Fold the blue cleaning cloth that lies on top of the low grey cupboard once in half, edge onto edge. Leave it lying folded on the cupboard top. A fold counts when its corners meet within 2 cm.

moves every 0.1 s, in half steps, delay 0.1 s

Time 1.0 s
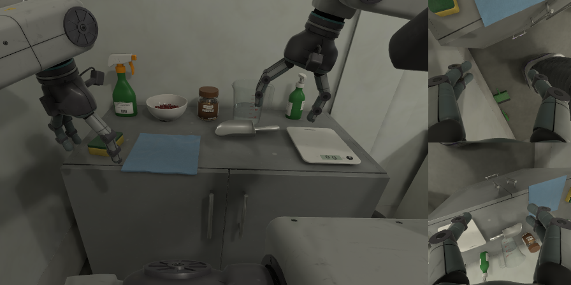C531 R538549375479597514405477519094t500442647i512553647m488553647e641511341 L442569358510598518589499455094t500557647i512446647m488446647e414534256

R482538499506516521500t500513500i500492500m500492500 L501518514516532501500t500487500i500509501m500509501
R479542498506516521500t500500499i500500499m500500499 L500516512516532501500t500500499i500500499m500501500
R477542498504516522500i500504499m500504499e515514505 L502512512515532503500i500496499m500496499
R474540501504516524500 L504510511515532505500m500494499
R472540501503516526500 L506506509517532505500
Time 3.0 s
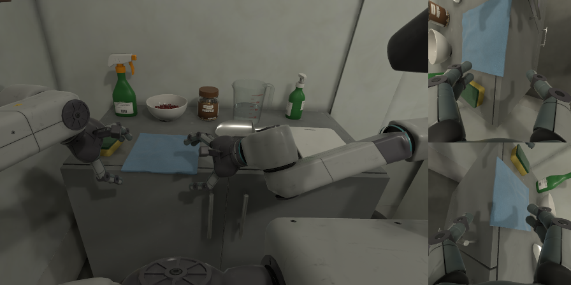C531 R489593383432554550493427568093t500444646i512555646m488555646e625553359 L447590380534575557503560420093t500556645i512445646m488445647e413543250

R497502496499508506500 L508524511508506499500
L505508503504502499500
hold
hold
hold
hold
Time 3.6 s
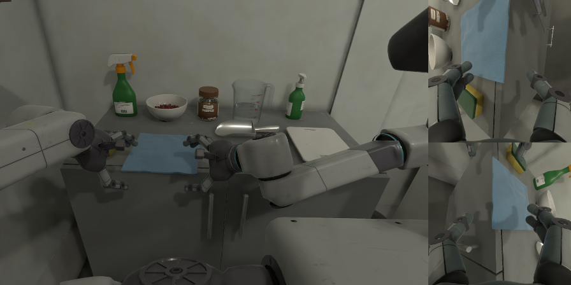C531 R488594383433552553499428569093t500444646i512555646m488555646e623558360 L448595383536571560501564423093t500556645i512445646m488445647e412544252

R504496499 L502494498
R506494499
hold
L502494498
hold
L502496498
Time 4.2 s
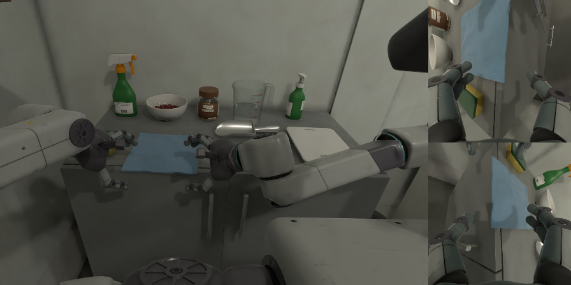C531 R489594383433552553499428569093t500444646i512555646m488555646e623558360 L448594383536571560501564423093t500556645i512445646m488445647e412544252

R499498496498500500500 L504498497
R497500496 L506500497498500500500
R495506497494500499500 L505506495
R495512497490502500500 L507512495498500500500
R493518495488502500500 L509518496496500501500
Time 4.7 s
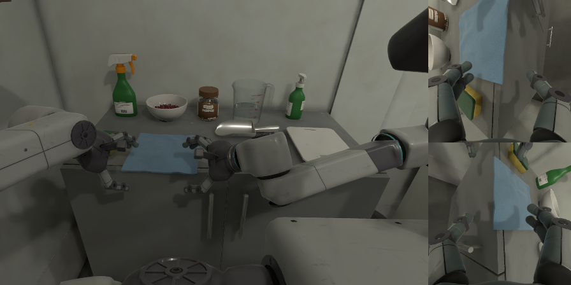C531 R488595382433554551499430572093t500444646i512555646m488555646e622558360 L449596382536572559501563422093t500556645i512445646m488445647e412544252

R493524495488500500500e490508500 L509524496494502501500
R495528495488500500500 L507530497494502499500
R497530494488500500500 L504530497496500499500
R499530496490500500500 L504524497
R502522498494500499500 L503518495498500500500
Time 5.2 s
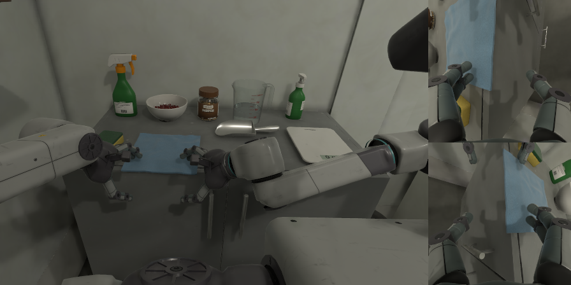C531 R486603381434559545500439579093t500444646i512555646m488555646e620561360 L450604382537575555501559420093t500556645i512445646m488445647e412544255

R501510496496500499500 L501510496
R501502494498500500500 L501502494
R502498491 L500496490
R502498489 L502496487
R502496487 L501496485
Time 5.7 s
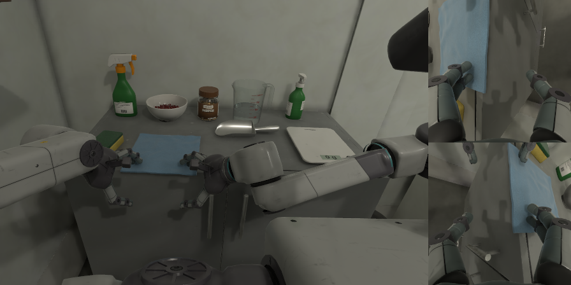C531 R486606380434561544500441581094t500444646i512555646m488555646e620564360 L450606381537575555501559419093t500556645i512445646m488445646e412544255

R502496487m500499501 L501496485
R502496489e498494498 L501496485500498500500
R502496491500498500500e498494498 L502496489
R501490494502498500500e498496500 L501490494
R502484500508500500500e498498500 L502482498502500502500
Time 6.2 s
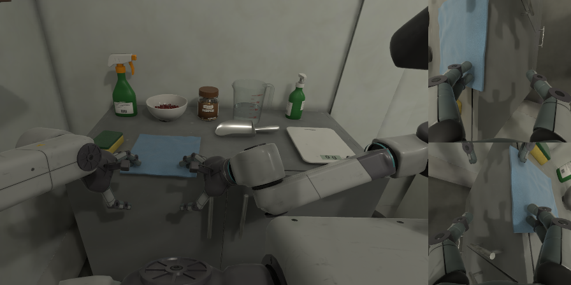C531 R486606378433561543499441581093t500444645i512555646m488555647e620563360 L450606378536575555501559419093t500556645i512445646m488445646e413541252

R505472507515500501500 L498470509504500501500
R509464515518500501500 L493462518506500501500
R510466520518500501500 L490466524508500500500e491520518
R510472522516500501500 L488476525
R507484517510500500500 L493486518504500499500
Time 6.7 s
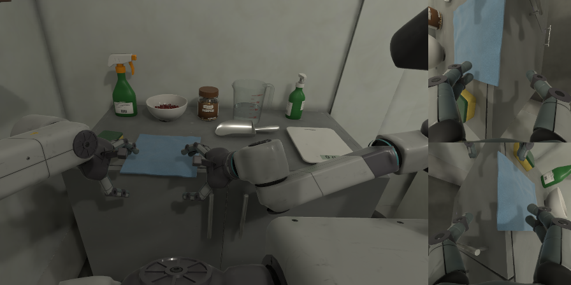C531 R487599382433554551499430572093t500444645i512555646m488555647e621560360 L448599382536572559501563422093t500556645i512445646m488445646e412543252

L498490509
R502494498502500500500
L502496498
hold
hold
